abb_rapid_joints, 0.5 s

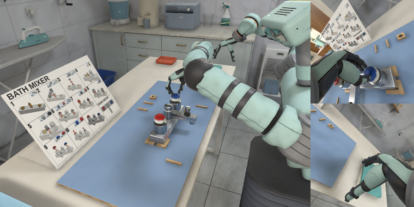R joints 140 132 -98 131 -122 97 -170, 403 -427 189, 0 0 -100, 98 -20 0, 81, tips 13 -10 103, 20 89 104, 6 90 105. L joints 127 18 -85 77 120 -122 155, 547 -91 132, 0 0 -100, -87 -50 0, 19, tips 13 -25 104, 20 -56 105, 5 -56 105. Torso joints 131. Base. Camera 264 759 587, 36 -79 -50, -92 -40 -3
T_ROB_R: MoveAbsJ [139.6,132.2,-97.6,131.2,-121.8,96.6,-170.3], vmax, fine, tool0;
T_ROB_R: g_MoveTo 80.6;
T_ROB_R: Set_thumb [12.8,-10.4,103.3];
T_ROB_R: Set_index [19.7,89.2,104.3];
T_ROB_R: Set_middle [5.6,89.8,105.3];
T_ROB_L: MoveAbsJ [127.4,18.1,-84.6,76.6,119.9,-122.3,154.7], vmax, fine, tool0;
T_ROB_L: g_MoveTo 18.6;
T_ROB_L: Set_thumb [13.3,-25.0,103.7];
T_ROB_L: Set_index [19.7,-56.2,104.8];
T_ROB_L: Set_middle [5.5,-56.0,104.5];
Set_torso [130.5];
Set_base [0.0,0.0,0.0];

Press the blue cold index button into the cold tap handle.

T_ROB_R: Set_thumb [12.9,-10.4,103.5];
T_ROB_R: Set_index [19.7,89.3,104.6];
T_ROB_R: Set_middle [5.5,90.1,105.7];
T_ROB_L: MoveAbsJ [126.8,18.0,-84.9,77.1,119.3,-121.7,155.0], vmax, fine, tool0;
T_ROB_L: g_MoveTo 22.9;
T_ROB_L: Set_thumb [12.5,-21.7,104.3];
T_ROB_L: Set_index [19.6,-56.7,105.4];
T_ROB_L: Set_middle [5.5,-57.6,105.2];
